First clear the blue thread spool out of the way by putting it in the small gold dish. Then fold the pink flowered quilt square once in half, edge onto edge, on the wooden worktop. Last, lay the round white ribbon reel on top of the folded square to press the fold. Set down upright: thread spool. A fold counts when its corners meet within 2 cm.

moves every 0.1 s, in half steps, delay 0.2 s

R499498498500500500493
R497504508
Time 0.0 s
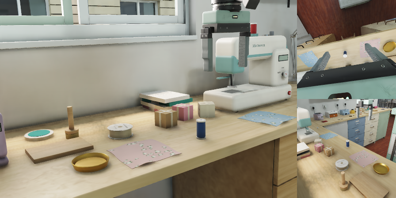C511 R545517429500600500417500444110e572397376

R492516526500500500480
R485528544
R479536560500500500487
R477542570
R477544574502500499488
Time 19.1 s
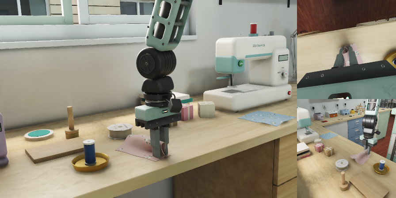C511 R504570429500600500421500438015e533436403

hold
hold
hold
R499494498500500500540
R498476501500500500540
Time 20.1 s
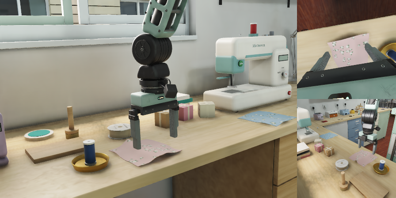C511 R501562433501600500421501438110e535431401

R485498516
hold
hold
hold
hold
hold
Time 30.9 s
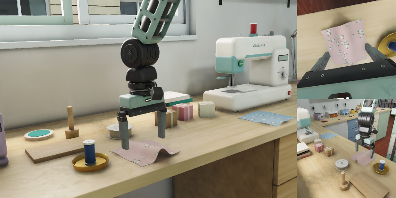C511 R494566438500600500422500437110e532439404

R499512498
hold
R501506497
R501506497500500500490
R501508497500500500490
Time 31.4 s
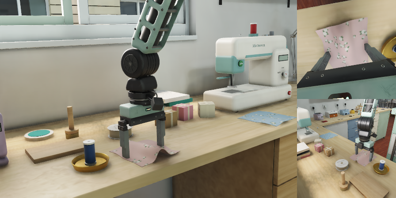C511 R494571438499600501423500436107e531442405

R501508497499500498490
R501510497500500500490
R503510497500500500490
R503512497502500499490
R503512497500500500490
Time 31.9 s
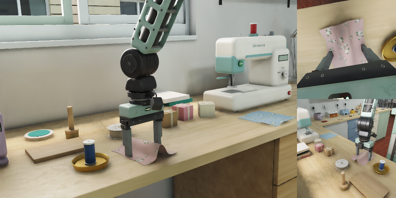C511 R494571439500600500423500436088e531443406

R503512497500500500490
R503510497499500498490
R503510497500500500490
R503508497500500500490
R503508497500500500490
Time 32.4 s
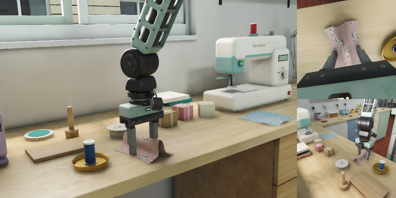C511 R493571439500600500423500436059e531443406

R503506497500500500490
R503506497500500500490
R503506497500500500490
R500506496500500500490
R500506496500500500490
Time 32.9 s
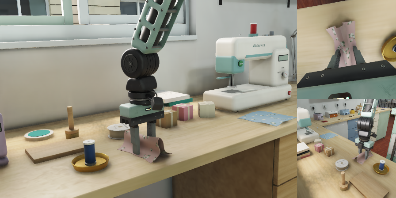C511 R494571439500600500423500436040e531443406

R502506495500500500490
R503506497500500500490
R503506497500500500490
R503506497500500500494
R501506497500500500494
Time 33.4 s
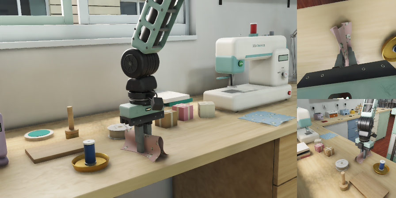C511 R494571439499600501423500436012e531442406

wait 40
R500504496
R500488496498500501500
R499472494495500504500
R494468492490500511500
R490474489484500518500
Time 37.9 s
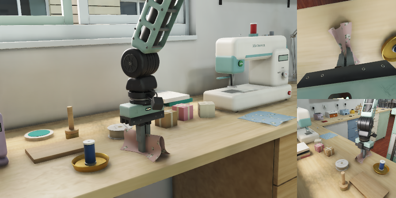C511 R494570438499600500423499436003e532442406

R488480488481500522500
R490482487482500524500
R490484487482500524500
R490484489483500521500
R491488491485500516500
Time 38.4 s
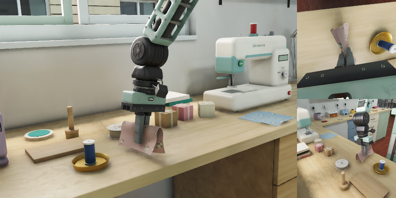C511 R491564436483598486425478437003e547442412

R494492492490500511500
R496494495
hold
hold
hold
